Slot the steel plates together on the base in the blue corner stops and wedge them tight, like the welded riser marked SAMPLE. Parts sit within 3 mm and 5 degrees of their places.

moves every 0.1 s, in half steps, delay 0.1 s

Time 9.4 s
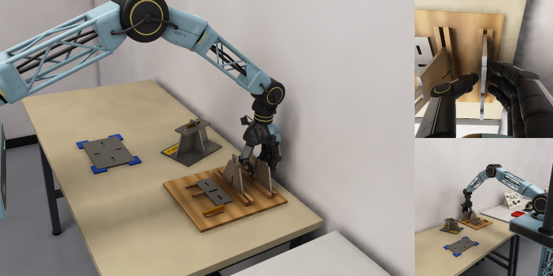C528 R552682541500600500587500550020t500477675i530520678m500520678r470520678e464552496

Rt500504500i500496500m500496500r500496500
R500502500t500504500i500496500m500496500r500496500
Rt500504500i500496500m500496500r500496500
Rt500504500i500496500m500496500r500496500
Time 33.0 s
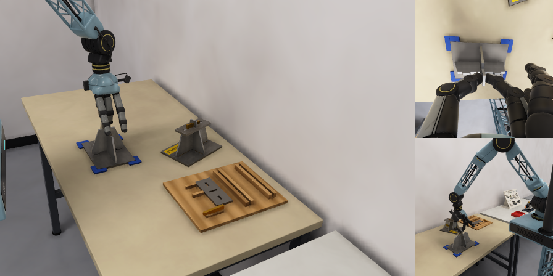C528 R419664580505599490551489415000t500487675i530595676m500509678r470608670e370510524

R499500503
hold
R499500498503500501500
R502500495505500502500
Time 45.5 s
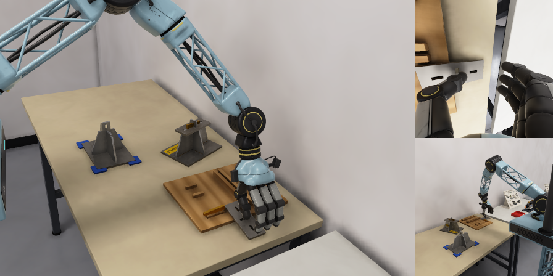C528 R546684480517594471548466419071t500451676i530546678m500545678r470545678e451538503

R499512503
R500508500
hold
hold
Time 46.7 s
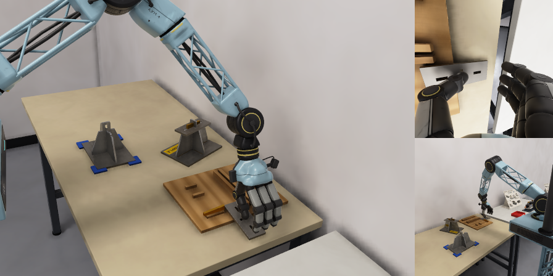C528 R545685481517594471548466419069t500453676i530546678m500545678r470545678e451539503

R512504476
R515508473
R516510470
R516510470t500503501
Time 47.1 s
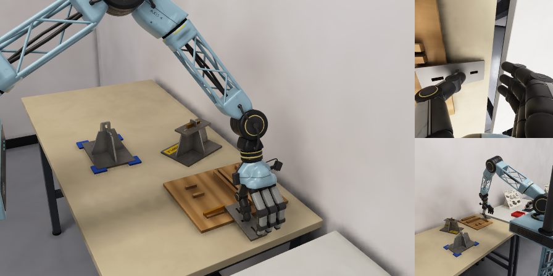C528 R547685478517594472548467419075t500447676i530546678m500545678r470545678e453539501

R514510471t500505501
R512510476t500506501
R509510479t500510500
Rt500513500
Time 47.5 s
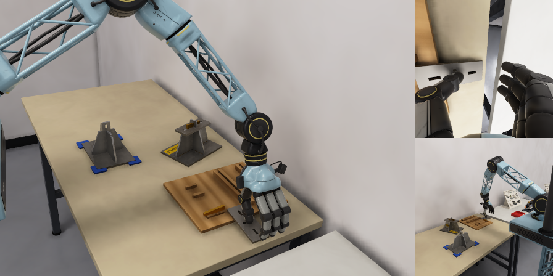C528 R549685475516595473549469418079t500443676i530546678m500545678r470545678e455539497

Rt500512500
Rt500508500
hold
Rt500504499
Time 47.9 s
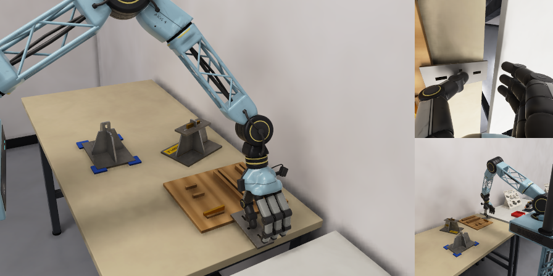C528 R550686473517594471548467419067t500455676i530546678m500545678r470545678e456540497

R501502497
Rt500502499
Rt500500499
Rt500499500
R500492500500496500500t500499500
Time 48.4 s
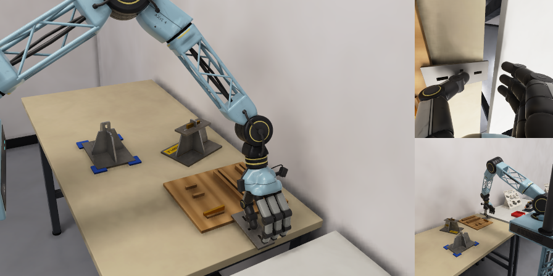C528 R550686473517594471548466419066t500456675i530546678m500545678r470545678e455541498

R498482501503488501500t500499500
R493482505506466504500t500497500i500501500m500501500r500501500
R491492510509444507500t500496500
R492498512511434511500
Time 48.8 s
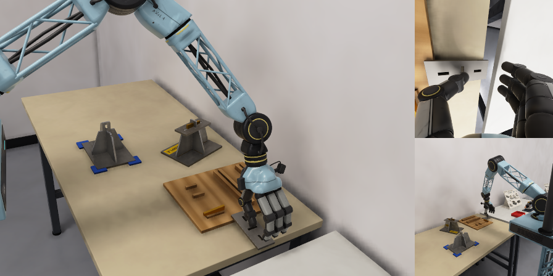C528 R550684473519595475558468425067t500455675i530546678m500545678r470545678e455536494

R494500511510432513500r500501500
R492502512508432514500
R492504514508430514500
R492504514508430514500
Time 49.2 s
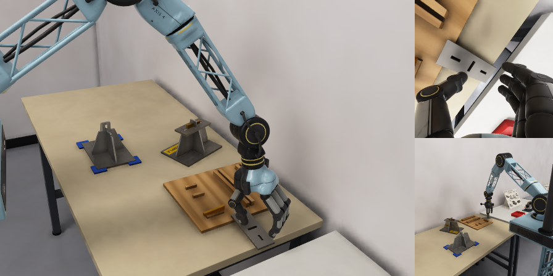C528 R548684476520598490589478461071t500452675i530546678m500546678r470546678e459529474

R494502513506430515500
R494502513502428516500
R495504515500428517500
R494504513500438515500
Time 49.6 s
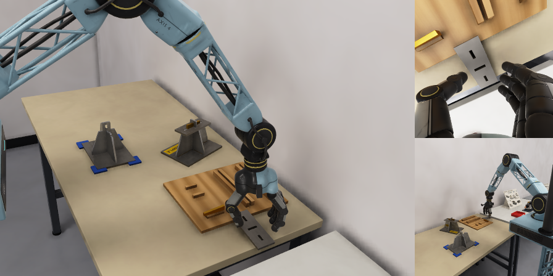C528 R546684479511599500599489512071t500452675i530546678m500546678r470546678e464530457

R495504510498450512500
R497500508498466507500
R498502505498482505500
R500502500499494503500
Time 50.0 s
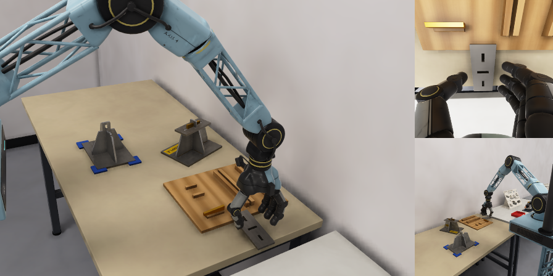C528 R545685482503600501588497548071t500452675i530546678m500546678r470546678e468534450

hold
hold
R498498501500500500500
hold
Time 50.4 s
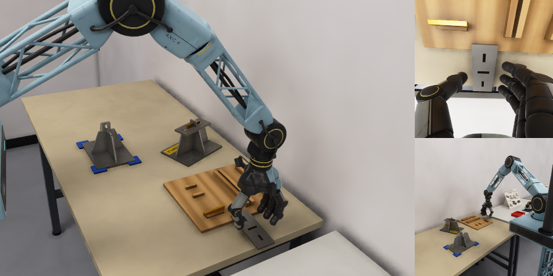C528 R545685482502600501586498551071t500452675i530546678m500546678r470546678e468535450

hold
hold
R498512505
R494526511
R495534509
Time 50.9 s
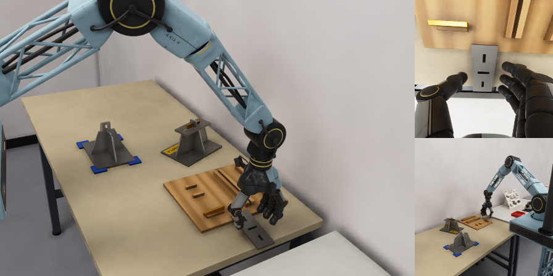C528 R545686482502600501586498551071t500452675i530546678m500546678r470546678e468535450

R499530503t500502500i500498500m500498500r500498500
R499520498t500505500i500495500m500495500r500495500
Rt500508500i500492500m500492500r500491500
R500500500t500511500i500489500m500489500r500489500
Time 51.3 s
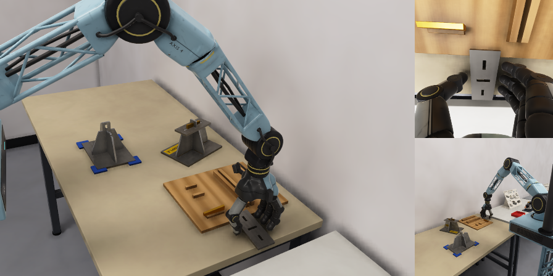C528 R544692483501600501586499551068t500453675i530545678m500544678r470545678e470539452

Rt500503500i500499500m500499500r500499500
Rt500509499i500496499m500496499r500496499
Rt500516496i500493498m500493498r500493498
R500500500t500520495i500489498m500489498r500490498
hold
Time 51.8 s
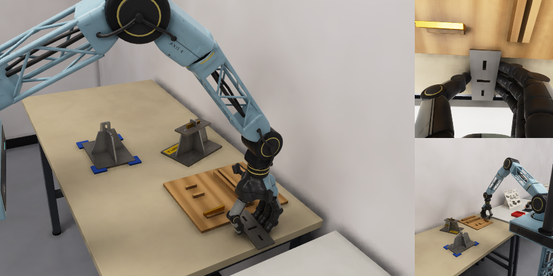C528 R544692483501600501586498551053t500461675i530538677m500538678r470537678e470539452

Rt500520495i500489498m500488498r500489498
Rm500489498
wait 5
R498482501
R493464505
R472446522
R445440545500500500500
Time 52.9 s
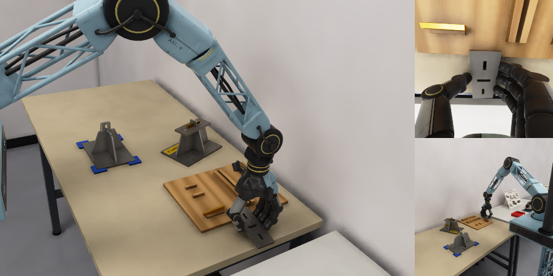C528 R544689483502600501586498551052t500463675i530538678m500537678r470532677e469536452

R425450562499500498500t500514497i500489499m500492499r500495500
R415470568497500499500t500488504i500505502m500505502r500506502
R417482567
R447488545m500507502r500507502
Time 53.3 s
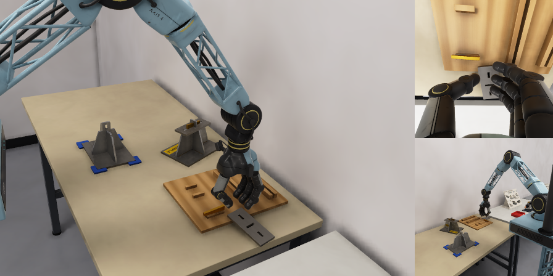C528 R529679495503600500586497551025t500478672i530527677m500527676r470527676e459524459

hold
hold
hold
R498500501
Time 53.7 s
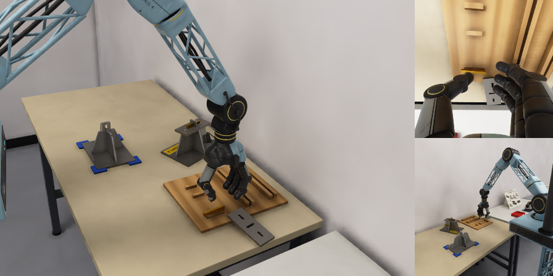C528 R522678500503600500586498551045t500465676i530533678m500533678r470533678e455521463

R503500497t500497500i500502500m500502500r500502500
R516504487500496500500t500493500i500506500m500506500r500506500
R530506478500492500500t500490500i500509500m500509500r500509500
R549510461502490499500t500489500i500511500m500511500r500511500
